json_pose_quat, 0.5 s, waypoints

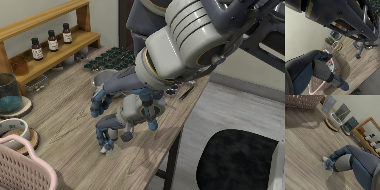R 702 -149 16, 0 10 -99, 100 0 0, 0, tips 13 34 104, 18 46 106, 3 45 105, -10 40 102. L 569 -24 275, 0 0 -100, -100 0 0, 81, tips 13 10 103, 18 -89 104, 3 -89 105, -11 -90 102. Camera 394 295 584, 34 -73 -59, -89 -45 5
{"right": {"position": [0.702, -0.149, 0.016], "rotation": [0.035, -0.705, -0.707, -0.037], "gripper": 0.000, "thumb": [0.013, 0.034, 0.104], "index": [0.018, 0.046, 0.106], "middle": [0.003, 0.045, 0.105], "ring": [-0.010, 0.040, 0.102]}, "left": {"position": [0.569, -0.024, 0.275], "rotation": [0.001, 0.707, -0.707, -0.001], "gripper": 0.081, "thumb": [0.013, 0.010, 0.103], "index": [0.018, -0.089, 0.104], "middle": [0.003, -0.089, 0.105], "ring": [-0.011, -0.090, 0.102]}}

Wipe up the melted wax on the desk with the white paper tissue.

{"right": {"position": [0.697, -0.155, 0.016], "rotation": [0.034, -0.706, -0.707, -0.037], "thumb": [0.014, 0.044, 0.100], "index": [0.017, 0.038, 0.103], "middle": [0.003, 0.042, 0.104]}}
